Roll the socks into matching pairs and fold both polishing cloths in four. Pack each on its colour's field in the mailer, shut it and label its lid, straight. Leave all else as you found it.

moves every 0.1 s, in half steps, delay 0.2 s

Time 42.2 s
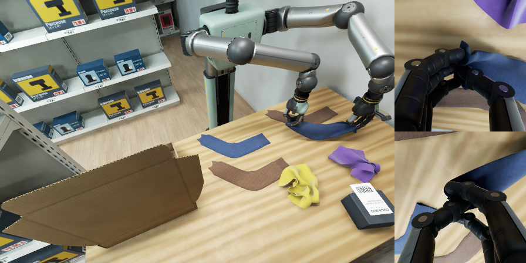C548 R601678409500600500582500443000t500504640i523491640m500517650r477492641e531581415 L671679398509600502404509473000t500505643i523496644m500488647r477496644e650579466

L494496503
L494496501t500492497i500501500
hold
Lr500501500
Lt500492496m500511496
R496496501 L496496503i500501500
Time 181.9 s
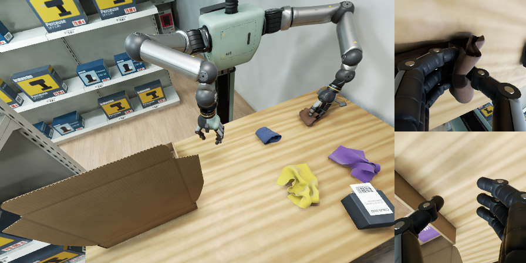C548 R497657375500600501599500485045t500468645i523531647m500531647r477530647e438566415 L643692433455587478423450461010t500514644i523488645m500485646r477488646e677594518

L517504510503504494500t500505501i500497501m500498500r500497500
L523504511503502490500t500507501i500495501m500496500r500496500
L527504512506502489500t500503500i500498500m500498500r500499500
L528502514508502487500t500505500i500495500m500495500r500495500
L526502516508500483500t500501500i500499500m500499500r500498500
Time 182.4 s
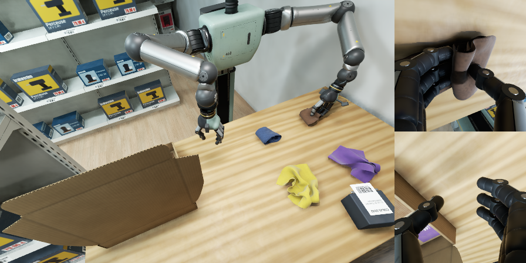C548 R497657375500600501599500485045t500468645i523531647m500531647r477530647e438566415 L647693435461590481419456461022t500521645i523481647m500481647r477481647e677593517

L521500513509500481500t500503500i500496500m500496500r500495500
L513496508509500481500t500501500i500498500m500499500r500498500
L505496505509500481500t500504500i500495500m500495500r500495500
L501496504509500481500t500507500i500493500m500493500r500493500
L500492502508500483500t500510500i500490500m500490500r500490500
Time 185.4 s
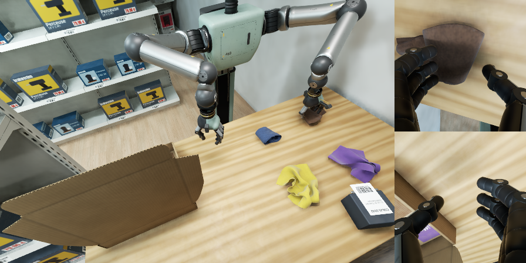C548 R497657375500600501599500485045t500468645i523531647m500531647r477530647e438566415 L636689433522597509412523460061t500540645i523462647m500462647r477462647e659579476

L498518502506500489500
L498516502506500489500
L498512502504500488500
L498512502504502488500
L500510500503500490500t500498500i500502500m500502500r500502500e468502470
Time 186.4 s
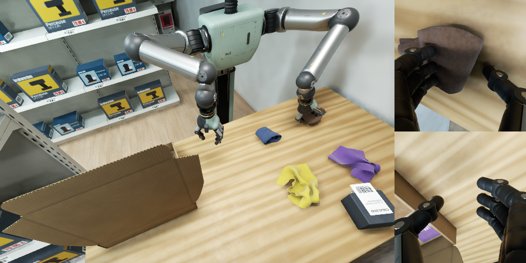C548 R496657375500600501599500485045t500468645i523531647m500531647r477530647e438566415 L635695432539590517418543463060t500539645i523461647m500462647r477462647e646583461

L509508509508500485500t500494500i500506500m500506500r500506500e458502468
L507506509508500483500t500493499i500507499m500507499r500507499e450500465
L507504507508500483500t500494499i500507499m500507499r500507499e444500464
L507504507508500483500t500494499i500507499m500507499r500507499e444506466
L505504505508500483500t500495500i500506500m500506500r500506500e444512468
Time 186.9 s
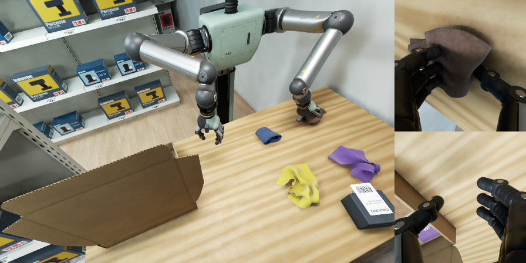C548 R497657375500600501599500485045t500468645i523531647m500531647r477530647e438566415 L638697433550584522424555466038t500526643i523469646m500470646r477469646e637582454

L503504504508500483500t500495500i500505500m500505500r500505500
L503502504506500483500t500496500i500504500m500505500r500505500e451516475
L505502505506500485500t500496500i500505500m500505500r500505500
L504502503506500487500t500496500m500505500r500505500
L501500504506500487500t500496500i500504500r500505500
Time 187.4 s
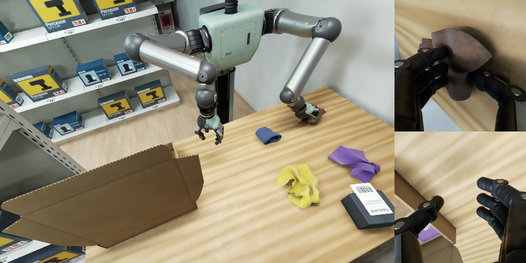C548 R497657375500600501599500485045t500468645i523531647m500531647r477530647e438566415 L639697434563573528434568470024t500519642i523477646m500477646r477477646e623585446

L500500502504500488500t500496499i500504499m500504499r500505499
L500500502503500494500t500496499i500504499m500505499
Lt500496499i500504499r500504499
hold
Lt500496500
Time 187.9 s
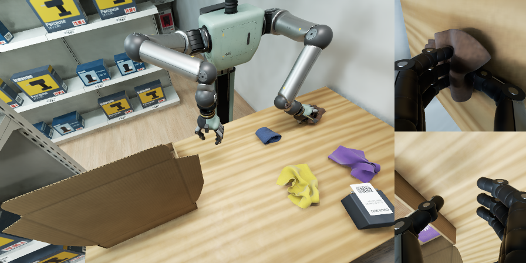C548 R497657375500600501599500485045t500468645i523531647m500531647r477530647e438566415 L639697434569566531440575473015t500515642i523483645m500482646r477482645e615590443

Li500503500m500504500r500503500
hold
Lt500496499i500503500m500505499r500504500
Li500504499m500506498r500505499
L503500504t500495499
hold
Lm500506499
L502500502i500504499r500504499
hold
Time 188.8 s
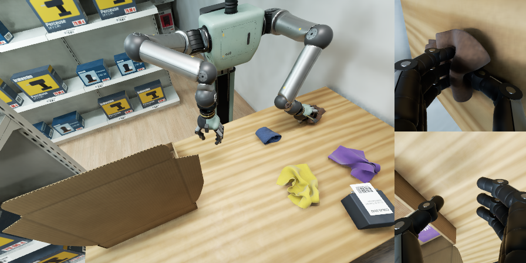C548 R497657375500600501599500485045t500468645i523531647m500531647r477530647e438566415 L640697434569566531440575473012t500513643i523485646m500483647r477484646e615590443

Lt500495498m500507498r500505499
hold
L502496502497500508500i500504499
L500492502492498513500
L500490502490498517500
L498490502491498519500
L498488500491498519500t500494498
L496488499489498521500
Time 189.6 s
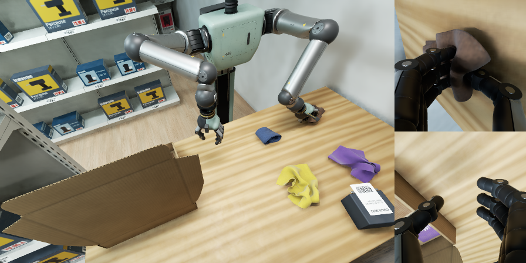C548 R497657375500600501599500485045t500468645i523531647m500531647r477530647e438566415 L639696434562574528433568469012t500513643i523486646m500483647r477485646e624583447

L496488499489498523500
L496488499489498523500
L494486497489500523500
L492486497489498525500
L490486497488498527500e558490548
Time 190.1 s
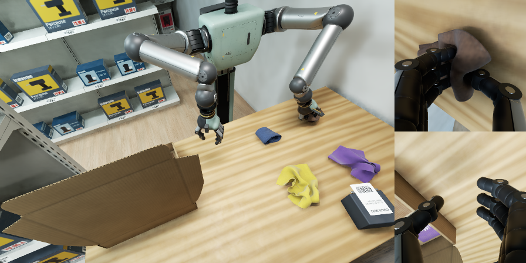C548 R497657375500600501599500485045t500468645i523531647m500531647r477530647e437566415 L637693433545587521422550462012t500513643i523486646m500483646r477486646e637575456

L490486497486498526500e562502552
L489486494486496526500e559506554
L485486492486496526500e556514554
L481486489486496526500e554520553
L481486487485496524500e546518550
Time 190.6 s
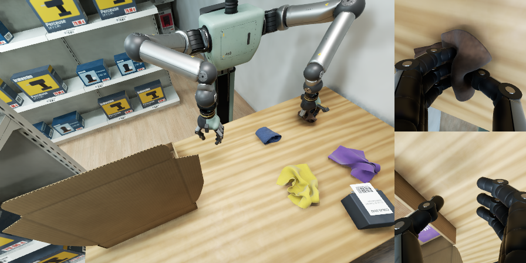C548 R497657375500600501599500485045t500468645i523531647m500531647r477530647e437566415 L634690431522597511414525456012t500513643i523486646m500484646r477486646e653574471

L483486488485496524500
L485488490486496526500
L489490492486496526500
L492494497487496524500
L498498500485496524500r500503499
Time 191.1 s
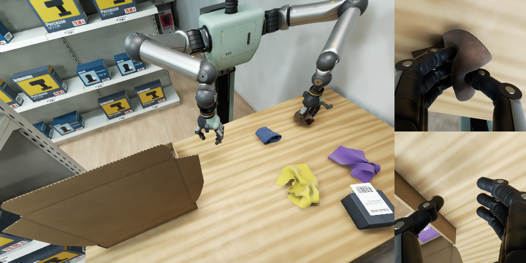C548 R497657375500600501599500485045t500468645i523531647m500531647r477530647e438566415 L629687427501600500413501451012t500514643i523486646m500484646r477486646e663577482

L503502504485498524500
L507504507487498524500
L509506507487498523500
L511508508487498521500e523540557
L513512510487498521500r500503499
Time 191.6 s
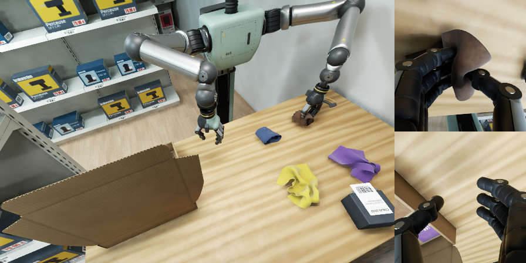C548 R497657375500600501599500485045t500468645i523531647m500531647r477530647e438566415 L628687427478597487417475450012t500514643i523486645m500484646r477487646e671583498

L515512510487498519500
L515512512488498517500
L515512512490498515500i500503499
L515512510492498513500
L509506505495498509500
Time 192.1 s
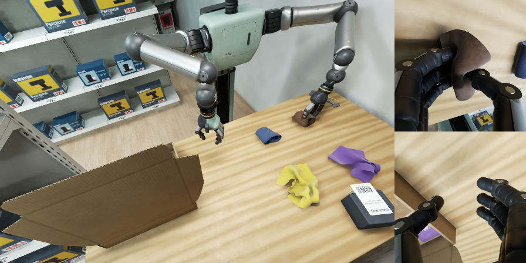C548 R497657375500600501599500485045t500468645i523531647m500531647r477530647e438566415 L632691429461589475425454453012t500514643i523486645m500484646r477487646e676593514

hold
hold
hold
hold
L498498502
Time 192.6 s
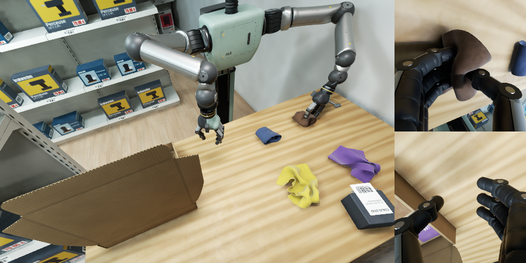C548 R497657375500600501599500485045t500468645i523531647m500531647r477530647e438566415 L634692430456585472428448454012t500514643i523487645m500484646r477487646e677594517

L496498501
hold
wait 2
L502500502500500498500t500494498
L505500505503500496500m500505499r500502499
L507500507503500494500t500497499i500501500m500503499r500500499
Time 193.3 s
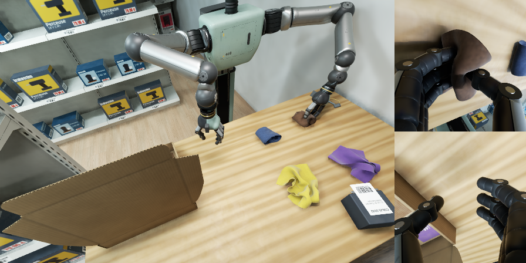C548 R497657375500600501599500485045t500468645i523531647m500531647r477530647e438566415 L633692430456586472428448454012t500514643i523487645m500484646r477487646e677594516

L509502509503500494500t500502501i500498501m500501500r500498501
L513504512503500494500t500508501i500493501m500495500r500493501
L516504514505500495500t500505501i500496501m500499500r500496501
L522504517505500493500t500508500i500494500m500495500r500494500
L526504518508500489500t500504500i500498500m500499500r500498500
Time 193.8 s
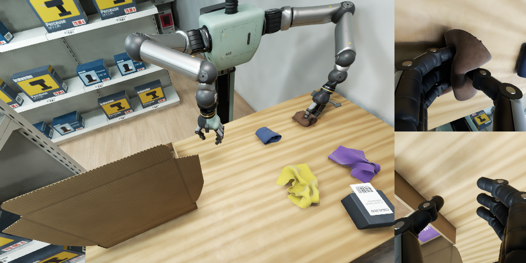C548 R497657375500600501599500485045t500468645i523531647m500531647r477530647e438566415 L636693432461588475425453453018t500518645i523483646m500482647r477483647e677593517

L526500516508500487500t500507500i500496500m500496500r500496500
L524498515510500485500i500498500m500498500r500498500
L518498514510500483500t500505500i500495500m500495500r500495500
L511498509511500481500t500501500i500498500m500498500r500498500
L505498507513500481500t500503500i500495500m500495500r500495500
